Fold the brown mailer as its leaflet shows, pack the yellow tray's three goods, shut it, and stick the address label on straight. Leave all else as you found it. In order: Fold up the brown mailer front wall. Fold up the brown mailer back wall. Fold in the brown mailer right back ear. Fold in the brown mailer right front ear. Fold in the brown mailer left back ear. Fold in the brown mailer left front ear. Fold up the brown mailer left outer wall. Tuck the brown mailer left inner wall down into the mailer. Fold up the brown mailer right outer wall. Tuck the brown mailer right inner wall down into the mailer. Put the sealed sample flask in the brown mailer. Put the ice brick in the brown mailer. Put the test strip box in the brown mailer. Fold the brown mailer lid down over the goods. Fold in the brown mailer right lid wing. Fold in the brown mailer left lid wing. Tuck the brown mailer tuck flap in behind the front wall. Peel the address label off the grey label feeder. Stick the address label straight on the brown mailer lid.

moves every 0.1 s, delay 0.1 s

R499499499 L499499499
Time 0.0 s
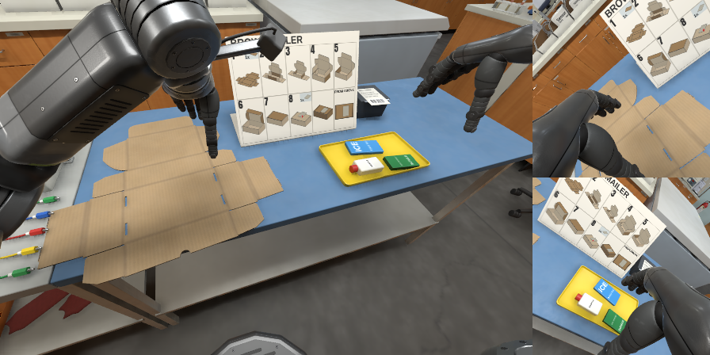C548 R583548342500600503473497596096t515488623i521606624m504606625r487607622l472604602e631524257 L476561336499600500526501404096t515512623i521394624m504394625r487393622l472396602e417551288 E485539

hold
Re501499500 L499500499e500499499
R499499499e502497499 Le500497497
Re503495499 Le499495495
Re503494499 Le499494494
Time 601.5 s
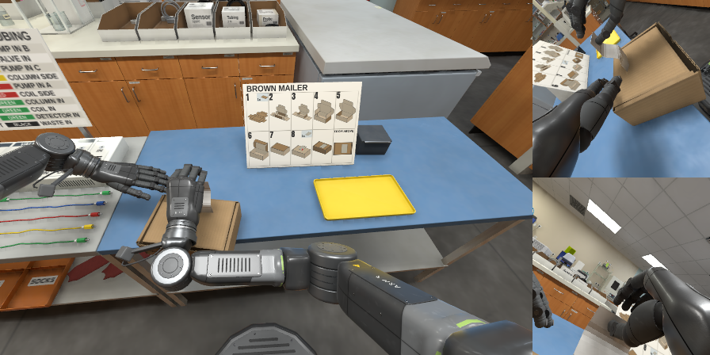C547 R451602343496545589498411545024t515527625i522565626m504565625r487565622l473567609e533609291 L408628348515599502402515489029t555396575i527357596m504347603r482355598l460377585e376562275 E497546

hold
hold
R501498498
hold
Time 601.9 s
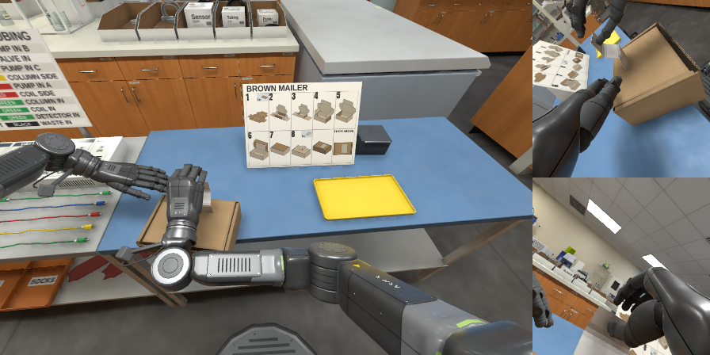C547 R452602343496545589498411545024t515526625i522565626m504565625r487565622l473567609e534609291 L408628348515599502402515489029t555396575i527357596m504347603r482355598l460377585e376562275 E497546

hold
Rt500500499
hold
hold
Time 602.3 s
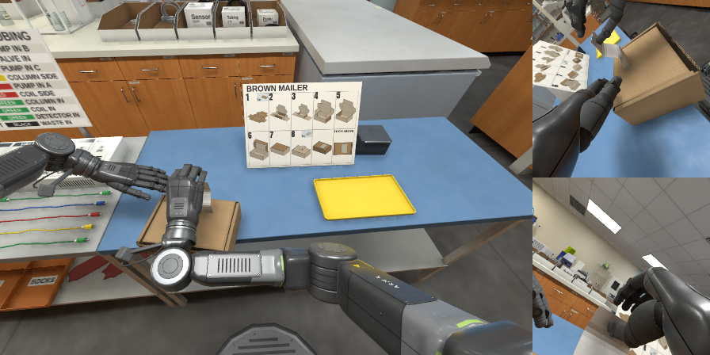C547 R451601343496545589498411545024t515526624i522565626m504565625r487565622l473567609e533609291 L408628348515599502402515489029t555396575i527357596m504347603r482355598l460377585e376562275 E497546

hold
L501499495500502500500
L501500490500503500500
L501501484500505500500
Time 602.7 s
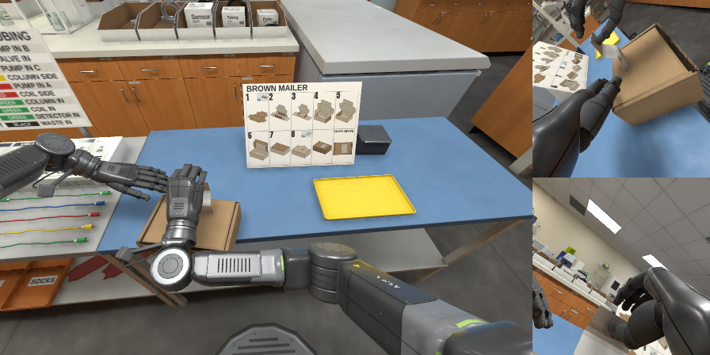C547 R451601343496545589498411545024t515526624i522565626m504565625r487565622l473567609e533609290 L408628346515599502401515491029t555396575i527357596m504347603r482355598l460377585e376562274 E497546

L502503481500507500500e495497492
L505504480500508500500
R501499499t499501501 L509505481500507500500
L510504485500506500500
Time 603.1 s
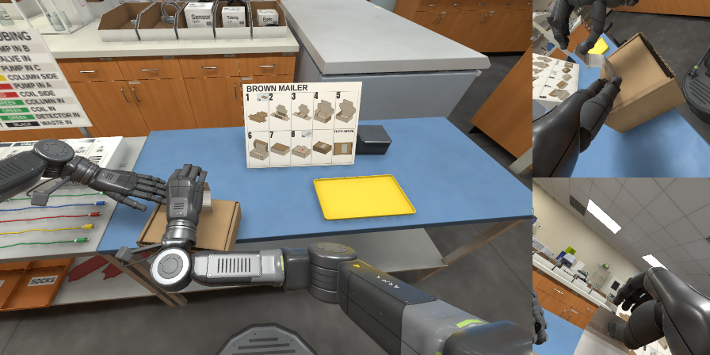C547 R451601343496545589498411545024t515526624i522565626m504565625r487565622l473567609e533609291 L409630339515599501401515500029t555396575i527357596m504347603r482355598l460377585e374561271 E497546

L508504489500504500500
L505506494
R501499499 L502509497
L501509499
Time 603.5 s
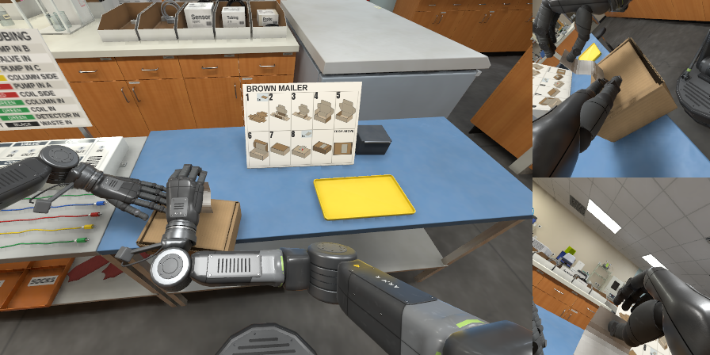C547 R451601343496545589498411545023t514527625i522565626m504565625r487565622l473567609e533609291 L411633336515599500401515504029t555396575i527357596m504347603r482355598l460377585e374562270 E497546

L501508500
L501506500
Rt500499500 L501505500
Rt501499499 L501503499
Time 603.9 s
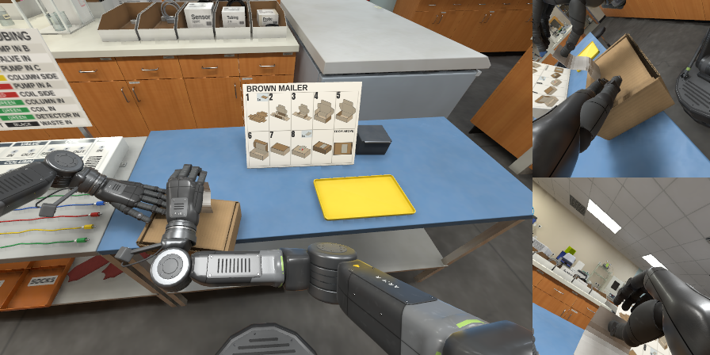C547 R451602343496545589498411545023t514527625i522565626m504565625r487565622l473567609e533609291 L411636336515599500401515504029t555396575i527357596m504347602r482355598l460377585e374564271 E497546

L501503499
hold
Rt500499500 Lm501501501
hold
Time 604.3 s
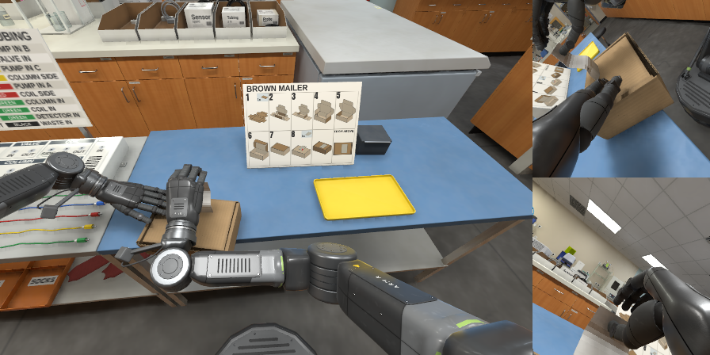C547 R451602343496545589498411545024t515526624i522565626m504565625r487565622l473567609e533609291 L411637337516599500401516504030t555396575i527357596m504345600r482355598l460377585e375564271 E497546

Lm501502502
Lr500500499
Lm501503503
Rt500501500 L501501499
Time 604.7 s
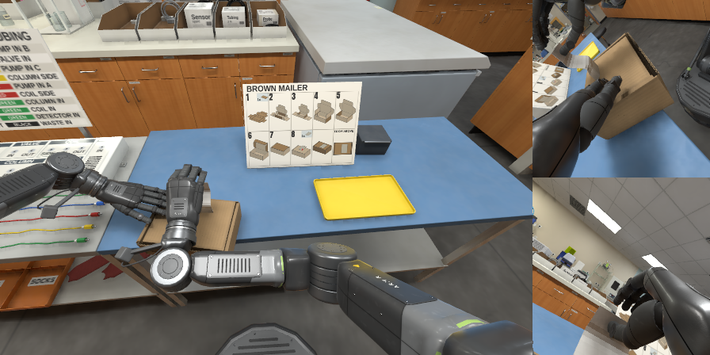C547 R451602343496545589498411545024t515526624i522565626m504565625r487565622l473567609e533609291 L411637337516599500401516504030t555396575i527357596m504346600r483355597l460377585e375564271 E497546

L501502499r500500501
L501503499m500503504r500500501
L501503499
L501503499r500501500
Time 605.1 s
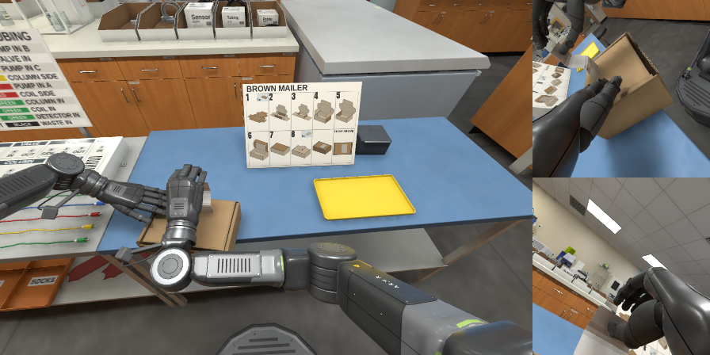C547 R451602343496545589498410545023t515527624i522565626m504565625r487565622l473567609e533609291 L411637337516599500401516504031t555396575i527357596m504345599r483354597l460377585e375565271 E497546

R500499500 L501503500m500505506r499500500
R499498500 L500503501499499502500r500501501
R498498500 L500502502499497503500m500506507
R498498500 L499502504500496503500r500502502
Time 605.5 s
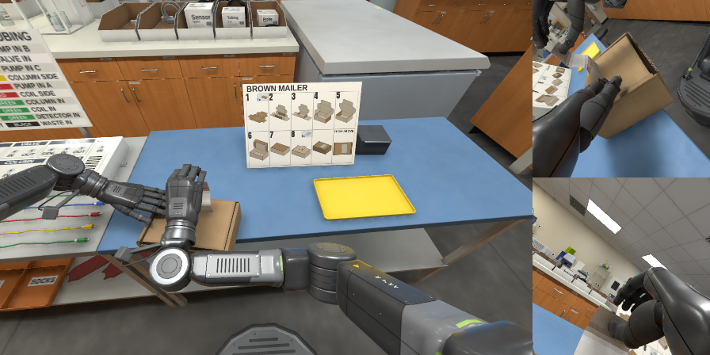C547 R451601343496545589498410545023t515527624i522565626m504565625r487565622l473567609e533609291 L411638337517599500401517502031t555396575i527356596m506344599r483354596l460377585e375565272 E497546

R498499500 L499502505500495503500i500500501m498507508
L498502506500495503500i500501502m497508508r499502502
R499500500 L498502506499495503500i500501501m496508509r499502503
R499501500t499500501 L498502506499495503500m496508509r499502503
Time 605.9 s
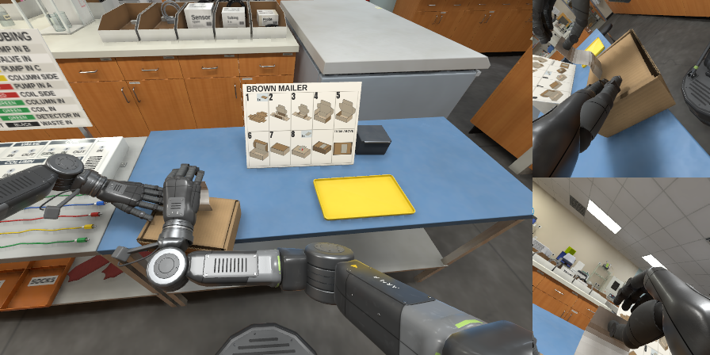C547 R450601343496545589498410544023t515527624i522565626m504565625r487565622l473567609e532609291 L411637339517599501401517498030t555396575i527356597m507345600r483355596l460377585e375565272 E497546

L498502506499495502500m495508509
R500501500 L498502505500495503500m495509509
Lm494509509r499502502
Li500499500m494509509
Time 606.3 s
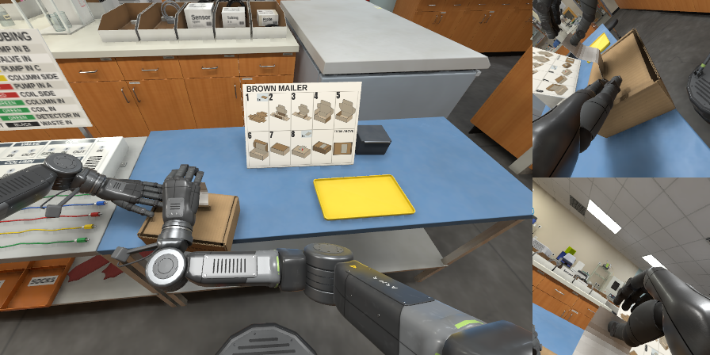C547 R449602343496545589498410544023t514527625i522565626m504565625r487565622l473567609e531609290 L410637341517599502402517493030t555396575i527357597m506346600r482355597l460377585e375565272 E497546

L500502500499499503500
Rt501500500 Lm494509510r500501501
L499503501i500500499
Li500499498
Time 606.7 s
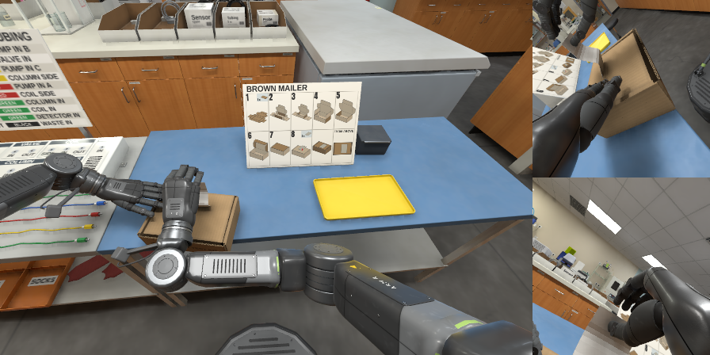C547 R449602343496545589498410544023t515527625i522565626m504565625r487565622l473567609e531609290 L410637341517599502402517493030t555396575i527356597m505346601r482355598l460377585e375565272 E497546

R501499501t500499500
R501500502t500499499 Li500500499m494509509r501501501
Li500499498m494510510
Lm494509509
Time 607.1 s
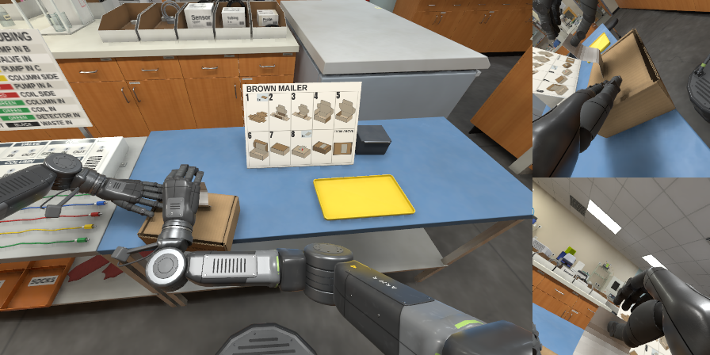C547 R449602343496545589498410544024t515526624i522565626m504565625r487565622l473567609e531609290 L410637341517599502402517493029t555396575i527358599m505346601r482356598l460377585e375565272 E497546

Lm494509509
Li500498497
hold
L499503503i500498496m494510509
L499503505i500498496r501500500
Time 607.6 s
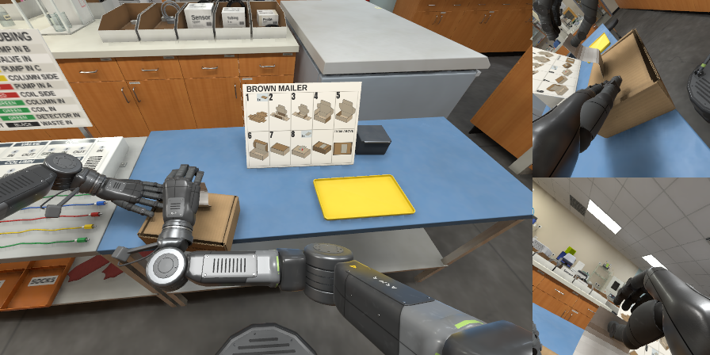C547 R449602343496545589498410544024t515526624i522565626m504565625r487565622l473567609e531609290 L410637341517598502402517494029t555396575i527358599m505346601r482356598l460377585e375565272 E497546

L500503507i501498495
R500500501500501500500t500501500 L500503509i501497494m495510510
R499500501 L499503511i501497495e507499511
R499500501 L499503512i500500501r499500500e508499513
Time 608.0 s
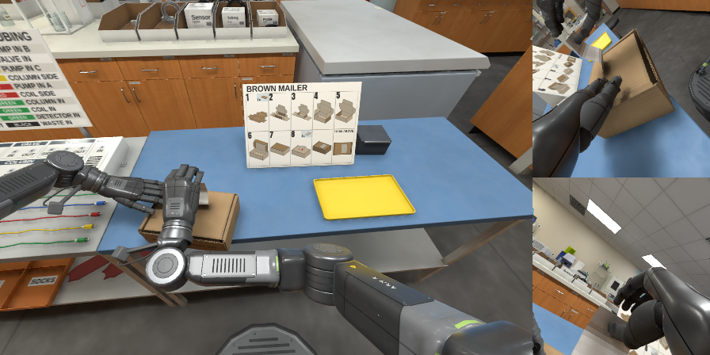C547 R449602344497544590498410544024t515527624i522565626m504565625r487565622l473567609e531609290 L410637344517598502402517493030t555396575i527355593m503346601r483355598l460377585e377566275 E497546

R499501501500501500500 L499503512i500502504m497510510e508500512
R499502500 L499504511i500502504e508502511
R499502500 L499504511m498510510e508502511
R500502500500501501500 L498504511m498510510
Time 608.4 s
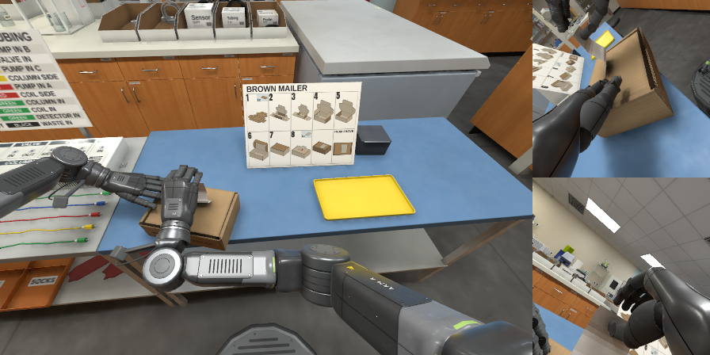C547 R448603344498544590498410544023t515527624i522565626m504565625r487565622l473567609e529609290 L410637349517598503402517493030t555396575i527356597m503347602r482355598l460377585e380566279 E497546

R499503501 L499503511
R499504501500501500500t499500501 L499502511m498510510
R499505500 L499503511
R500505500 L498503510m498510510
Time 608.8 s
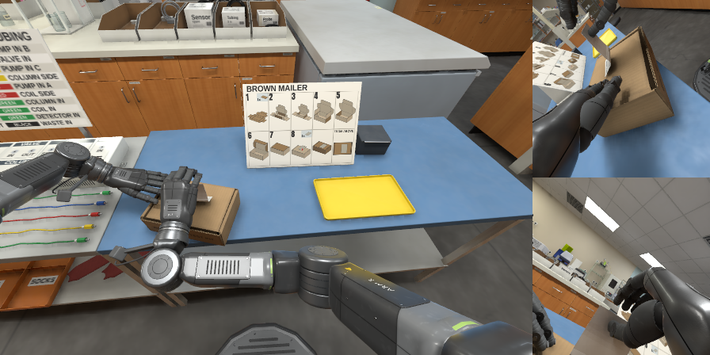C547 R448605344499544590499410544024t515527625i522565626m504565625r487565622l473567609e528609289 L409637352517598502402517493030t555396575i527356597m504346602r482355598l460377585e383567283 E497546

L499503506499499503500
L499503503
hold
Rt500499500
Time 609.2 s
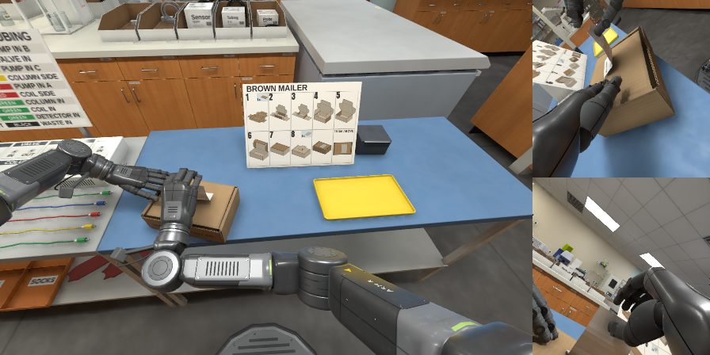C547 R448605344499544590499410544023t514527625i522565626m504565625r487565622l473567609e528609288 L409637354517598502402518493030t555396575i527356597m505346602r482355598l460377585e384568285 E497546

Lm496510511
hold
Lm495511511
Rt501500499
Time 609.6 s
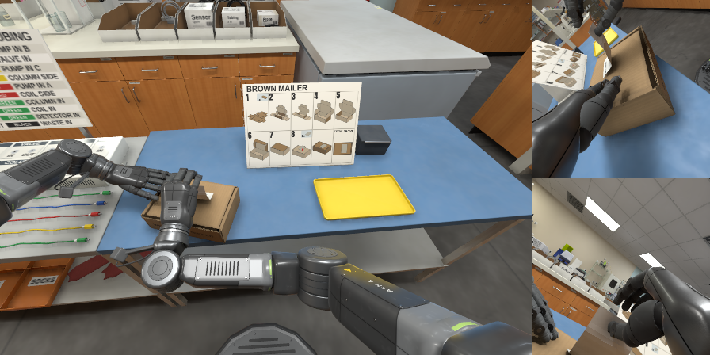C547 R448605344499544590499410544024t514526625i522565626m504565625r487565622l473567609e528609288 L409637354517598502402518493030t555396575i527356597m505346602r482355598l460377585e384568285 E497546

Lm495512511
Lm495510510
Lm495510509
R500500500
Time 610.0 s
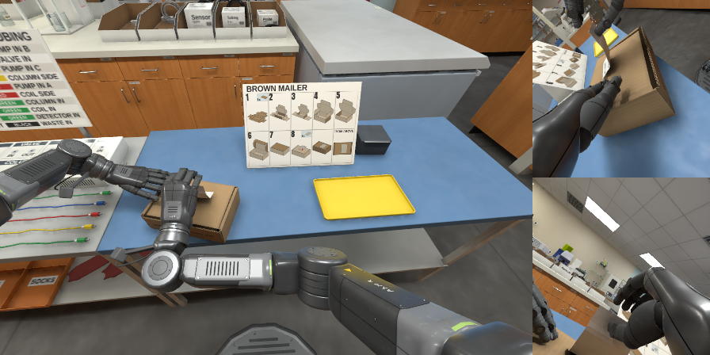C547 R448605344499544590499410544024t515526624i522565626m504565625r487565622l473567609e528609288 L409637354517598502402518493030t555396575i527356597m505347602r482355598l460377585e384568285 E497546

hold
Lm495510510
hold
Lm494510510
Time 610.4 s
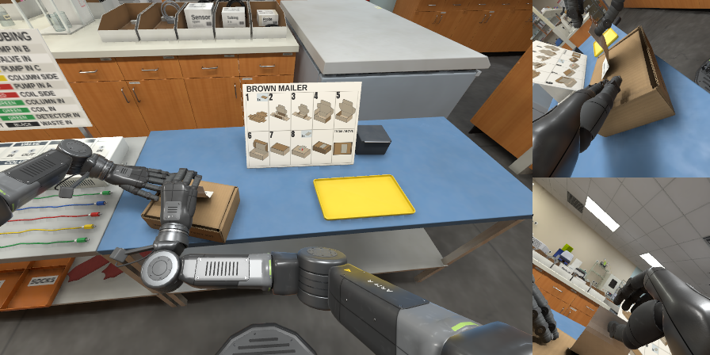C547 R447605344499544590499410544024t515526624i522565626m504565625r487565622l473567609e528609288 L409637354517598502402517493030t555396575i527356597m505346602r482355598l460377585e384568285 E497546

R502499500 L500503501
R504499500t500501501 L502503501 B500502500
R505499501 L504503501 B500504500
R506500501t500501500 L505503501 B500505500
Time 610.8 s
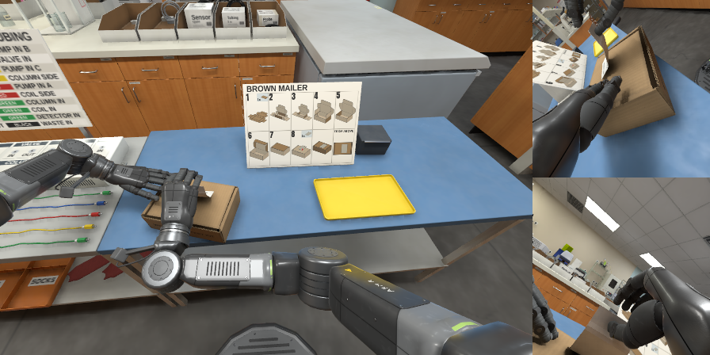C547 R448605344499544590499410544024t515527625i522565626m504565625r487565622l473567609e528609288 L409637354517598502402517493030t555396575i527356597m504347602r482355598l460377585e384568285 E497546

R507500500 L506504501m495510510 B500506500
R510500500 L508503501 B500508500
R511499501 L509503501 B500509500
R511499501e509500504 L511503501 B500511500
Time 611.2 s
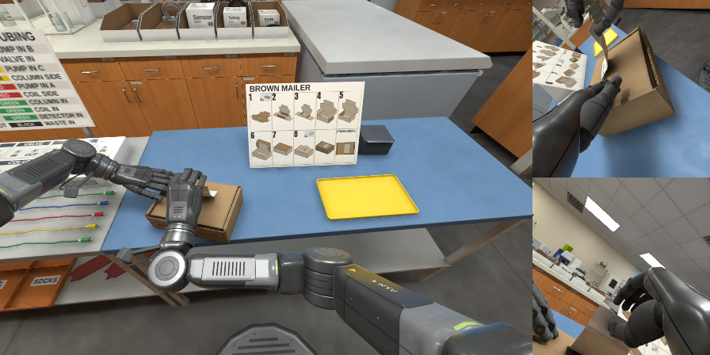C547 R451605344499544590499410544023t515527624i522565626m504565625r487565622l473567609e532610289 L413637354517598502402518493030t555396575i527356597m504347602r482355598l460377585e384568285 E497546

R513499501t500499500e510500505 L512503501 B500512500
R514499501 L513503501 B500513500
R516500501 L514503501m496510510 B500513500
R517500501 L516503502 B500514500
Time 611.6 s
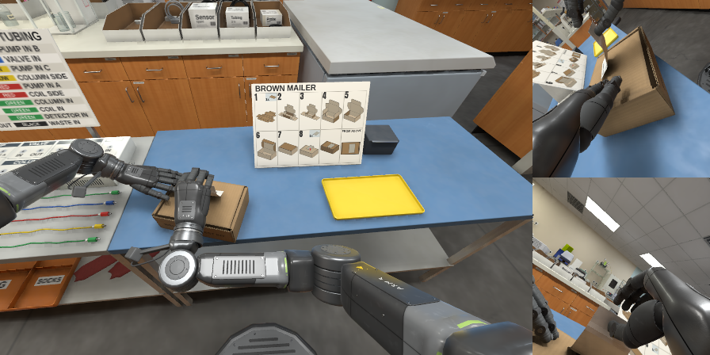C547 R456605344499545590499410544024t515527624i522565626m504565625r487565622l473567609e537611291 L418637355517598502402517493030t555396575i527356597m504346602r482355598l460377585e384568284 E497546

R518499501 L517503501e502496503 B500515500
R518499501 L517504501m496511510 B500516500
R519500502 L518503501 B500517500
R519500501 L519504502 B500518500
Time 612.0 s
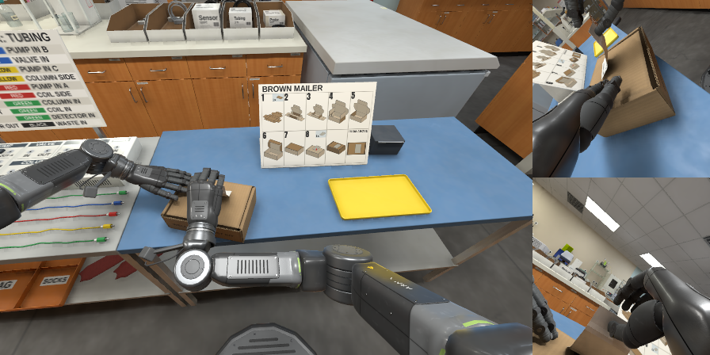C547 R463606345499545590499410545024t515526624i522565626m504565625r487565622l473567609e543612291 L425637355517598502402518493030t555396575i527356597m504347602r482355598l460377585e385567285 E497546

R519499501 L519503501m496510510 B500518500
R520499501e517501504 L519503501 B500518500
R520500501e517500504 L518503501 B500517500
R520500501 L519503502 B500517500
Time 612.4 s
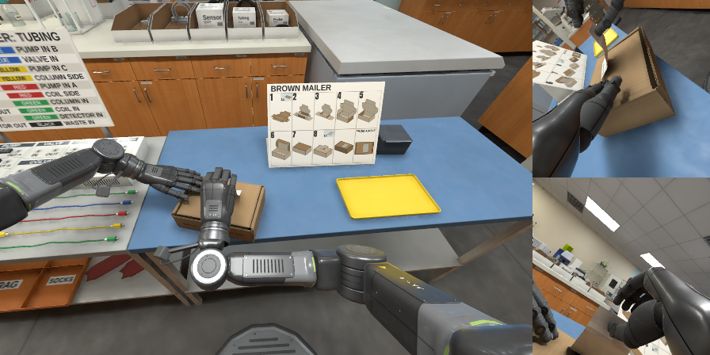C547 R471605345499545590499410544024t515526624i522565626m504565625r487565622l473567609e551612292 L432637355517598502402517493030t555396575i527356597m504346602r482355598l460377585e386567286 E497546

R520499502 L519503502 B500517500
R519499501 L518504501m497510510 B500517500
R518499501 L518504501e505496506 B500516500
R517500501 L517504501 B500515500
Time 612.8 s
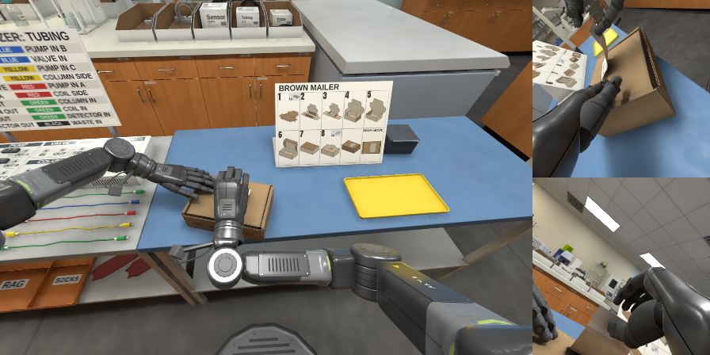C547 R478605345499544590499410544024t515526624i522565626m504565625r487565622l473567609e558613292 L439637356517598502402518493030t555396575i527356597m504347602r482355598l460377585e387567288 E497546

R517500501 L516503501 B500515500
R517500501t500501501 L516503501 B500514500
R515499501 L515503501 B500513500
R513499501t499501500 L513503501 B500512500
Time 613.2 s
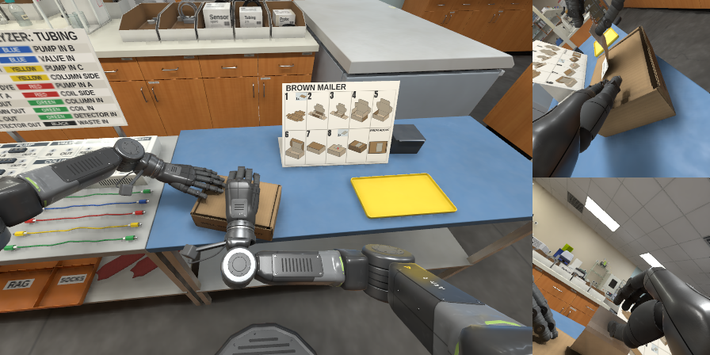C547 R484605346499544590499410544023t515527625i522565626m504565625r487565622l473567609e564613291 L445637356518598502402518493030t555396575i527356597m504347602r482355598l460377585e389567290 E497546

R513500501e510497501 L512503501 B500511500
R511500500e509497502 L511504501 B500509500
R510499500t500499500 L510504500 B500508500
R508499500 L508504500 B500507500
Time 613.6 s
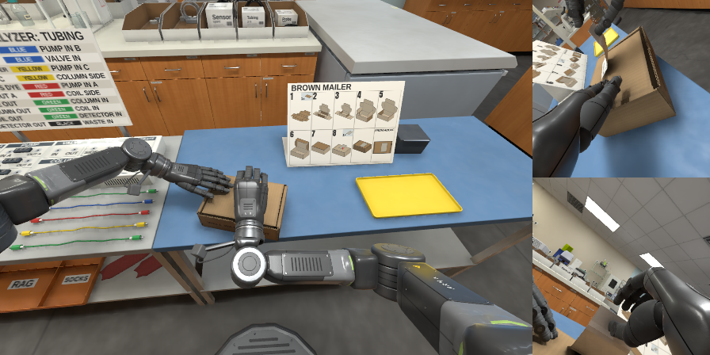C547 R488605346499544590499410544023t514527625i522565626m504565625r487565622l473567609e568612292 L449637356518598502402518493030t555396575i527356597m504347602r482355598l460377585e390567291 E497546

R507499501 L506503500 B500506500
R505500501 L505503500 B500504500
R504500500
Rt501499500
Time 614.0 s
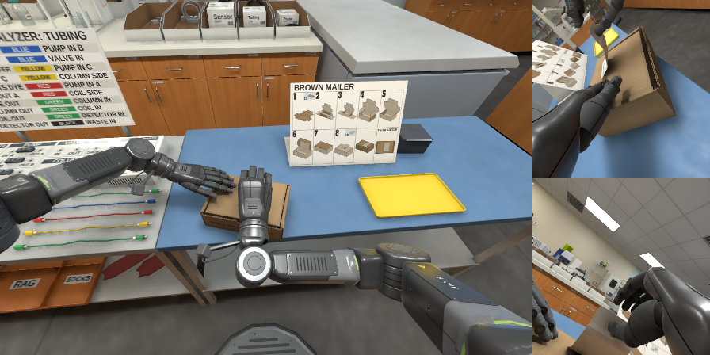C547 R490605346499544590499410544023t514527625i522565626m504565625r487565622l473567609e570612291 L451637356518598502402518493030t555396575i527356597m504347602r482355598l460377585e391567291 E497546

Lm497509509
L501504500
hold
hold
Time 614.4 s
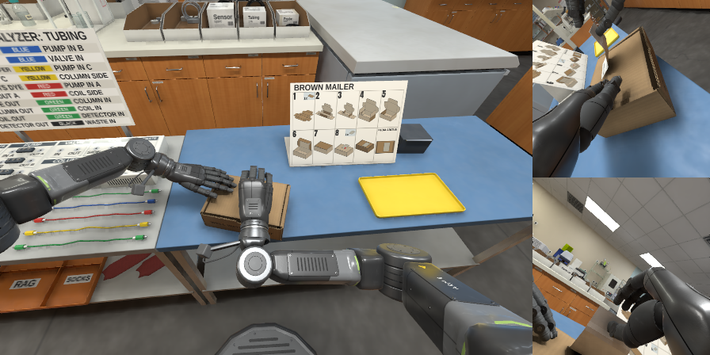C547 R490605346499544590499410544024t515526625i522565626m504565625r487565622l473567609e570612291 L451637356518598503402518493029t555396575i527356597m504347603r482355598l460377585e390567291 E497546

hold
L501499500500500500500m497508508
R501499500499500500500
R501499500498501500500
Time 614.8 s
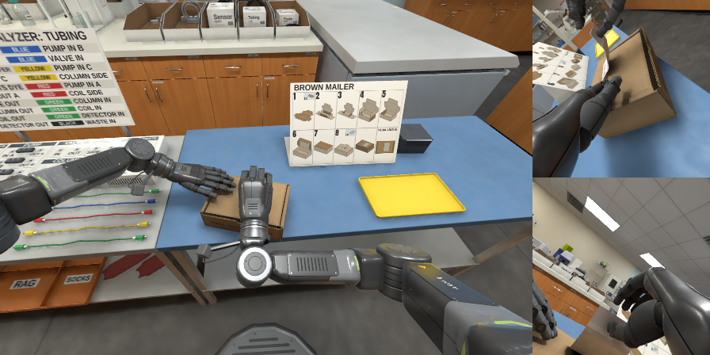C547 R490605346499545589499411545024t515526625i522565626m504565625r487565622l473567609e570612291 L451636356520598503402520493028t555396575i527356597m503350606r482355598l460377585e390568290 E497546

R501498499497501500500 Lm498505505
R501499498495502500500 Lm498504504
R501499497494502500500
R501499497494502501500t499500500 Lm498503503
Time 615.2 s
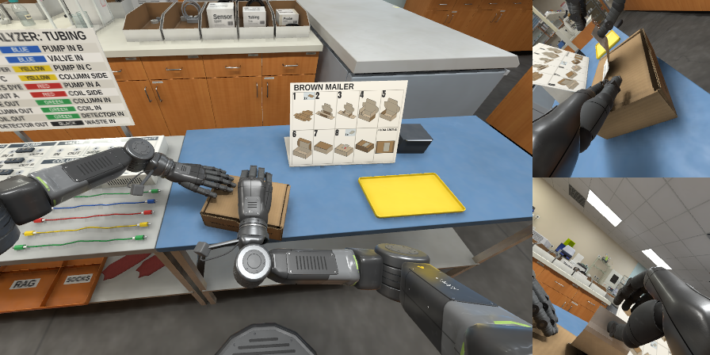C547 R490605346501549587500413549024t515526625i522565626m504565625r487565622l473567609e569612291 L451636356519598503402520493028t555396575i527356597m503350605r482355598l460377585e390568290 E497546

R501499497494502501500
R502499498494502500500t499501499 Lm499502503
R502499498494502500500 Lm499502502
R502499498494502500500 Lm499503503
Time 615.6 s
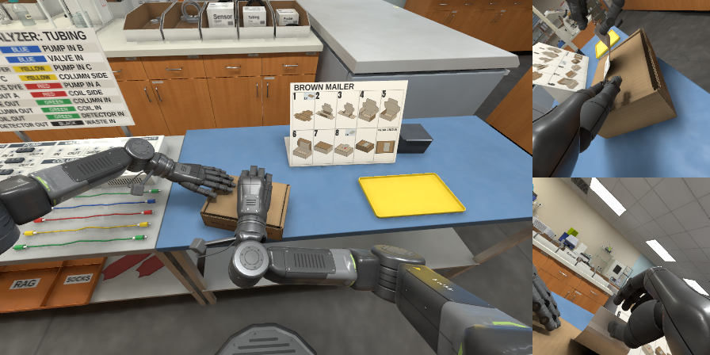C547 R490606344503557582501418557023t514527624i522565626m504565625r487565622l473567609e566613291 L451636356519598503402519493029t555396575i527356597m503348604r482355598l460377585e390568290 E497546

R502499498494502501500 Lm499502502
R501499498494502501500
R501499498494502500500 Lm499500500
R501500499494502500500t501500501 Lm499500499
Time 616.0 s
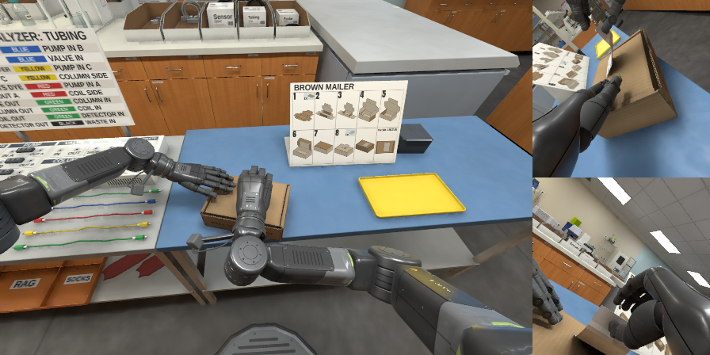C547 R490606344505564577504423564023t514527624i522565626m504565625r487565622l473567609e564613290 L451636356519598503402520493028t555396575i527356597m504349606r482355598l460377585e390568290 E497546

R501500499494501500500
R501500498495501501500 Lm500500498
Lm500500498
Lm500500497
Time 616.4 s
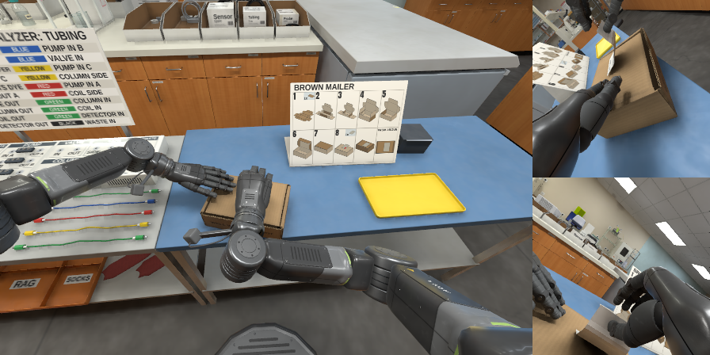C547 R490607343506569572505427568023t515527625i522565626m504565625r487565622l473567609e563613290 L451636356519598503402519493029t555396575i527356597m504349605r482355598l460377585e390568290 E497546

Lm499499496
Rt500499500 Lm499499496
Lm500501498
Lm500500498
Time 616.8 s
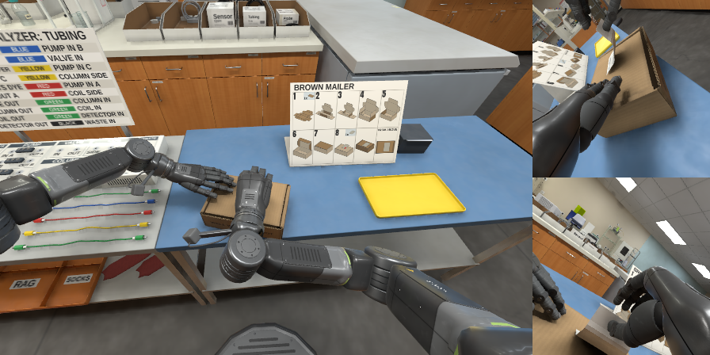C547 R490607343506569572505427569024t515527625i522565626m504565625r487565622l473567609e562614290 L451637356518598503402518493029t555396575i527356597m504347600r482355598l460377585e390568290 E497546

Lm500501501
R501498498 Lm500500503
hold
Lm501500502
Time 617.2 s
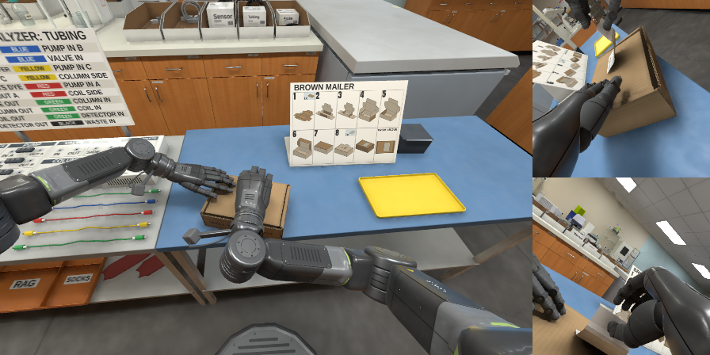C547 R490606343506569572505427569024t515526625i522565626m504565625r487565622l473567609e562614290 L451637356518598503402518493030t555396575i527356597m504347601r482355598l460377585e390568290 E497546

Lm501501502
hold
Lm500500501
Rt500500499
